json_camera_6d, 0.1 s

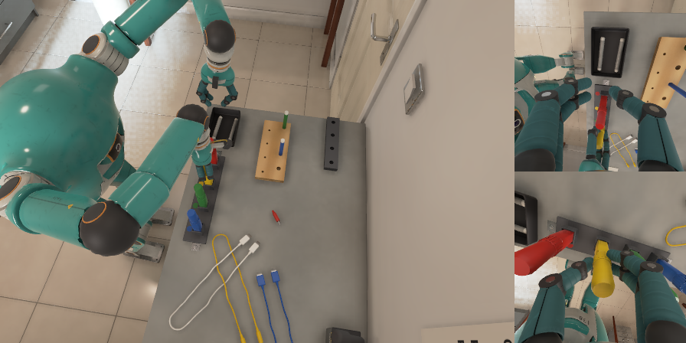R -150 -8 942, -2 46 89, 21 87 -45, 16, tips 0 -16 145, 12 17 146, -12 17 146. L -120 -209 959, -14 44 89, 98 20 6, 25, tips 0 22 145, 12 -20 146, -12 -21 146. Base. Camera 948, 2 -47 -89
{"right": {"position": [-0.150, -0.008, 0.942], "rotation": [0.978, -0.176, 0.110, 0.207, 0.868, -0.451], "gripper": 0.016, "thumb": [0.000, -0.016, 0.145], "index": [0.012, 0.017, 0.146], "middle": [-0.012, 0.017, 0.146]}, "left": {"position": [-0.120, -0.209, 0.959], "rotation": [0.150, -0.874, 0.462, 0.979, 0.198, 0.057], "gripper": 0.025, "thumb": [0.000, 0.022, 0.145], "index": [0.012, -0.020, 0.146], "middle": [-0.012, -0.021, 0.146]}, "base": [0.000, 0.000, 0.000]}

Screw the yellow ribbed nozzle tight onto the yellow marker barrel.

{"right": {"position": [-0.150, -0.008, 0.942], "rotation": [0.971, -0.202, 0.124, 0.237, 0.863, -0.447], "gripper": 0.002, "thumb": [0.000, -0.013, 0.143], "index": [0.012, 0.014, 0.145], "middle": [-0.012, 0.013, 0.145]}, "left": {"position": [-0.120, -0.209, 0.959], "rotation": [0.150, -0.874, 0.463, 0.978, 0.199, 0.059], "gripper": 0.024, "thumb": [0.000, 0.021, 0.145], "index": [0.012, -0.020, 0.146], "middle": [-0.012, -0.021, 0.147]}, "base": [0.000, 0.000, 0.000]}
